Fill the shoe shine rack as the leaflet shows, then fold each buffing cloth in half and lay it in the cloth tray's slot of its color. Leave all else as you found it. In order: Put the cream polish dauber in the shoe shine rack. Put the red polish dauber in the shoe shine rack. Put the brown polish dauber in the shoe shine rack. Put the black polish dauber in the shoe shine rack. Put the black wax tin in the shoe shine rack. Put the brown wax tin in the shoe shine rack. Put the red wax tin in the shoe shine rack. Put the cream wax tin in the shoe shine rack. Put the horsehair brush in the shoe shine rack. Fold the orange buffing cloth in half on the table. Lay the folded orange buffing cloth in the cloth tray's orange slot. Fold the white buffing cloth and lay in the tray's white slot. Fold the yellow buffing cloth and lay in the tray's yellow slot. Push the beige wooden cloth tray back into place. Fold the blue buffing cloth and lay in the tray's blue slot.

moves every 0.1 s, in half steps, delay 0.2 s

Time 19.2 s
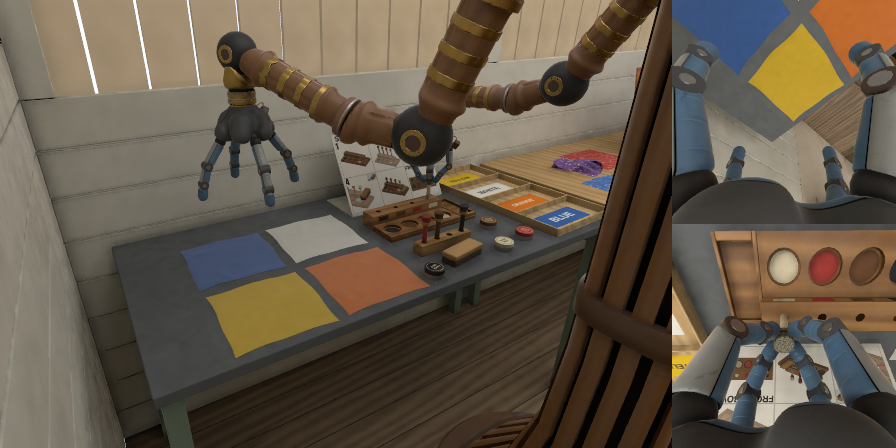C525 R580629617500600500403500525021t500479679i520500679m500520679r479500679e642539535 L450587488500600500585500552195t500610679i610500679m500390679r390500679e539549444

R502510499
R502510499
R503508498
R503498498
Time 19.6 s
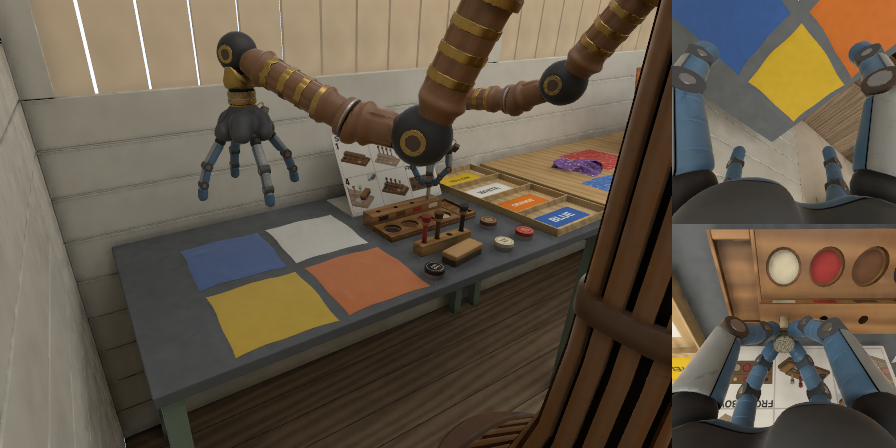C525 R579631617500600500403500525021t500479679i520500679m500520679r479500679e642538535 L450587488500600500585500552195t500610679i610500679m500390679r390500679e539549444

hold
hold
hold
hold
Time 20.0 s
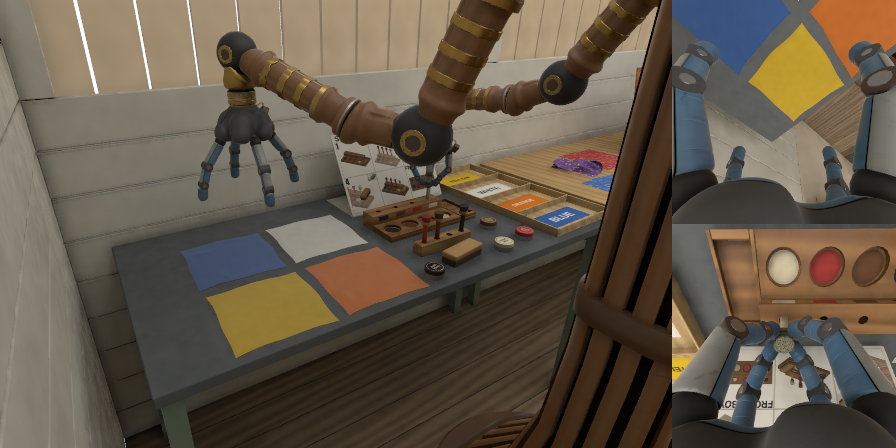C525 R580631617500600500403500525021t500479679i520500679m500520679r479500679e642538535 L450587488500600500585500552195t500610679i610500679m500390679r390500679e539549444

hold
Rt500507496i490500495m501490495r510501495
Rt500502499i497500499m500497499r503500499
Rt500499500i501500500m500501500r499500500
Rt500499500i501500500m500501500r499500500
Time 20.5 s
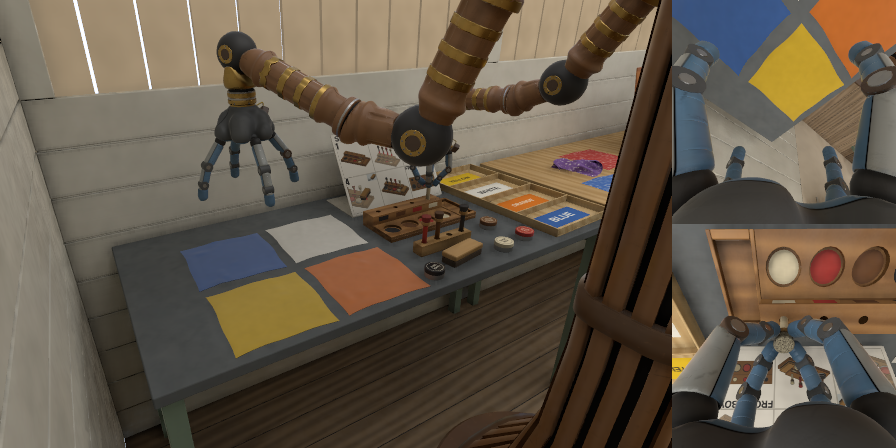C525 R580631617500600500403500525025t500478679i522500679m500522679r478500679e642539535 L450587488500600500585500552195t500610679i610500679m500390679r390500679e539549444

Rt500498500i502500500m500502500r498500500
Rt500498500r498500500
Rt500494499i506500499m500506499r494500499
Rt500492500i509500500m500509500r491500500
Ri508500500m500508500r493500500
hold
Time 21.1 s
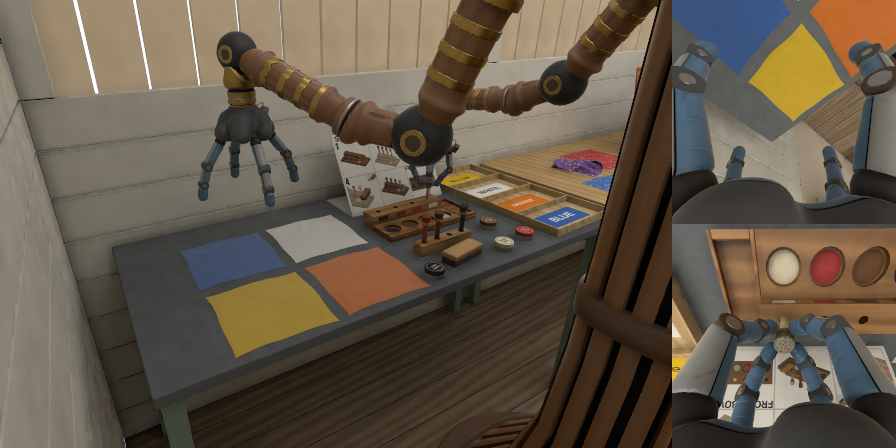C525 R580631617500600500403500525036t500472678i527500679m500527679r473500679e642539535 L450587488500600500585500552195t500610679i610500679m500390679r390500679e539549444

hold
hold
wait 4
R503488498
R503476498
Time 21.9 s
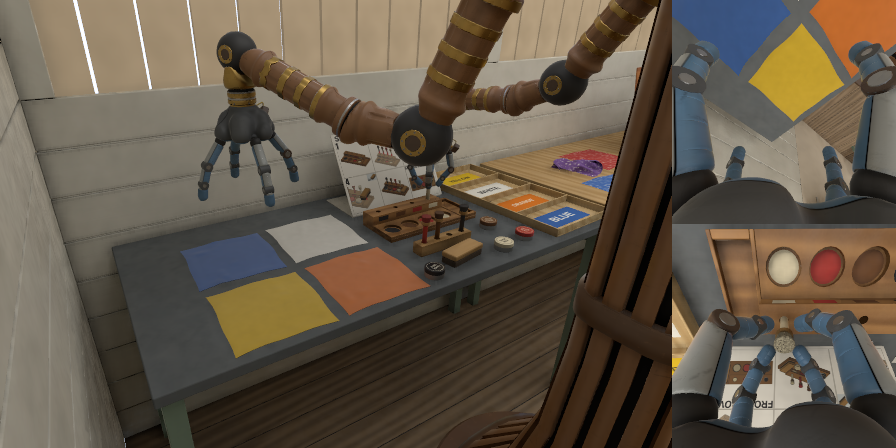C525 R580631617500600500403500525044t500469679i532500679m500532679r469500679e642539535 L450587488500600500585500552195t500610679i610500679m500390679r390500679e539549444

R503462498
R502452495
R499448478
R495454459
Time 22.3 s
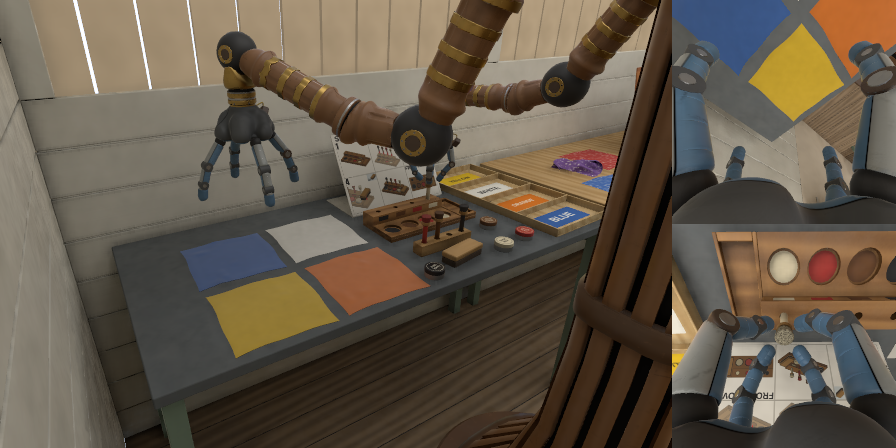C525 R580624616500600500403500525044t500469679i532500679m500532679r469500679e643540533 L450587488500600500585500552195t500610679i610500679m500390679r390500679e539549444

R491472443
R486490434
R486500430499500498500
R487500432
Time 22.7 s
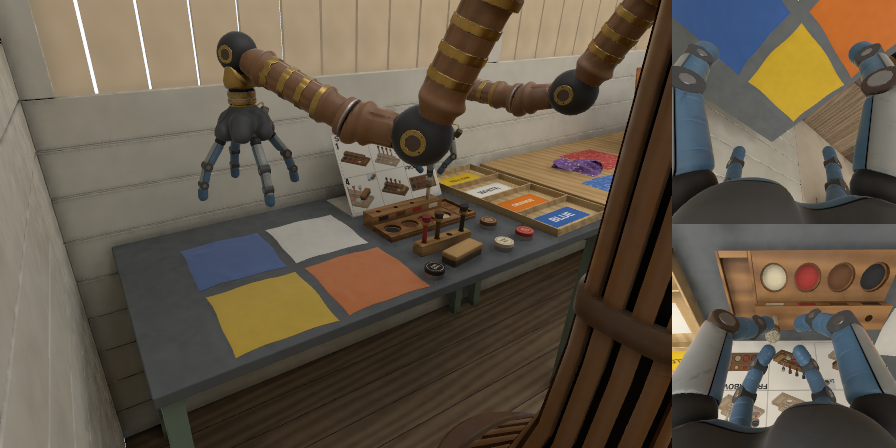C525 R577617605500600501403500525044t500469679i532500679m500532679r469500679e646544525 L450587488500600500585500552195t500610679i610500679m500390679r390500679e539549444

R489500431
R489500431
R489502431
R489500431
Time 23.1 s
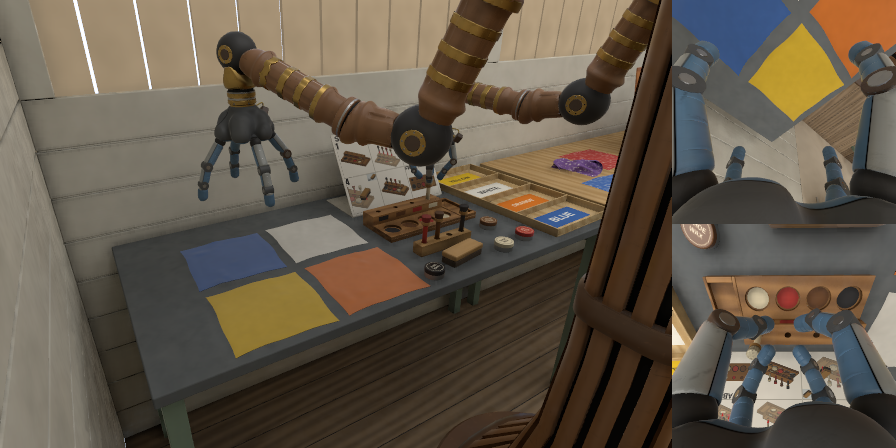C525 R574617590500600501403500525044t500469679i532500679m500532679r469500679e649548516 L450587488500600500585500552195t500610679i610500679m500390679r390500679e539549444

R488498429
R488498429
R489498431
R489498431
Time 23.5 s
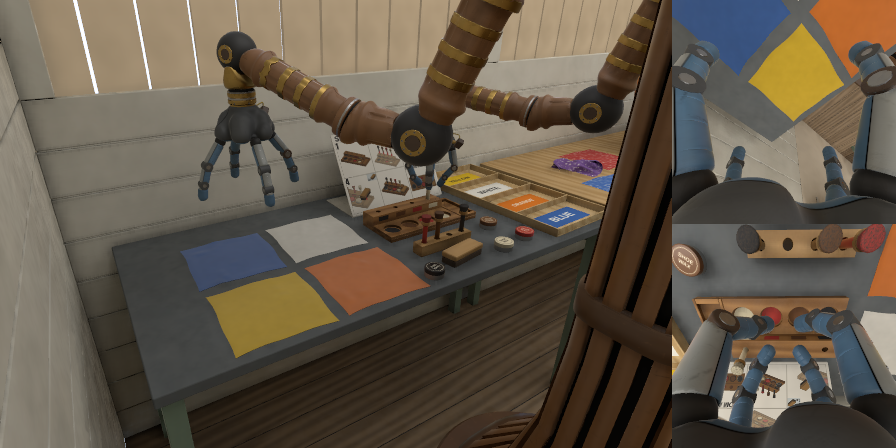C525 R570617572501600501403500525044t500469679i532500679m500532679r469500679e652551508 L450587488500600500585500552195t500610679i610500679m500390679r390500679e539549444

R486500430
R484500431
R484500431
R486502430
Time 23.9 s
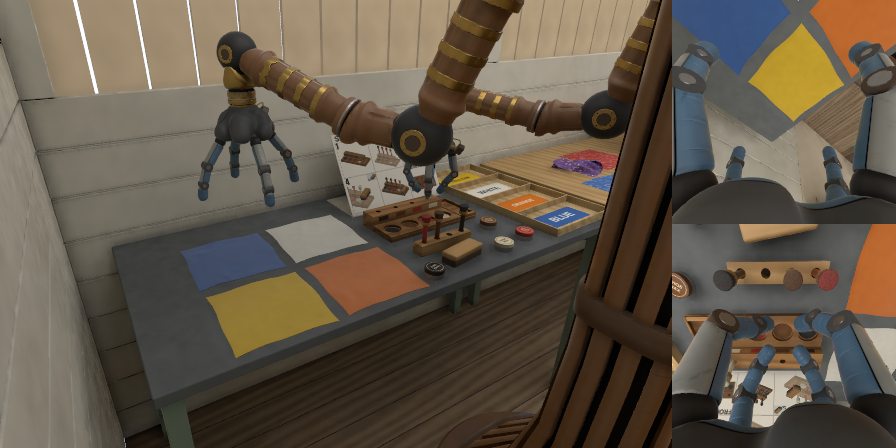C525 R567617559501600501403500525044t500469679i532500679m500532679r469500679e655553502 L450587488500600500585500552195t500610679i610500679m500390679r390500679e539549444

R489504431
R491512434
R494532453
R498550471
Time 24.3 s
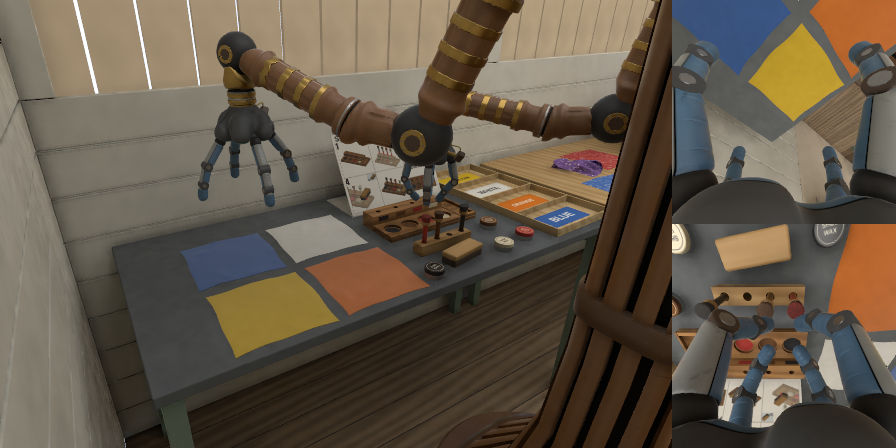C525 R564620542501600501403500525044t500469679i532500679m500532679r469500679e658554497 L450587488500600500585500552195t500610679i610500679m500390679r390500679e539549444

R502554487
R503546496
R504530500
R503516498
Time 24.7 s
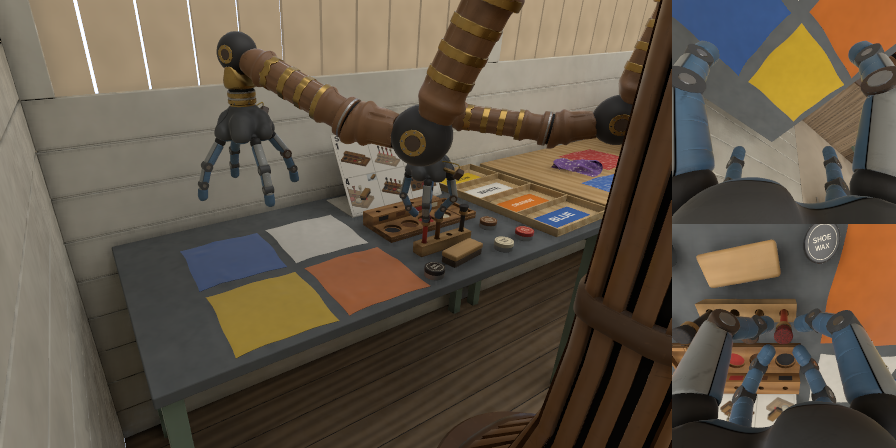C525 R563631540501600500403501525044t500469679i532500679m500532679r469500679e658554497 L450587488500600500585500552195t500610679i610500679m500390679r390500679e539549444

R503506498
hold
hold
hold
